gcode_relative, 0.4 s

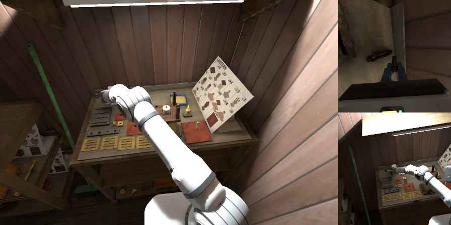R 817 419 77, 81 3 -59, 59 2 81, 15. Head -6 46. Camera 4 143 722, 69 -7 -72, -10 -100 0

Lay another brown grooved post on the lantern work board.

G91 G1 X0.4 Y0.2 Z-2.7 A0.0 B0.0 C0.0 S11.6
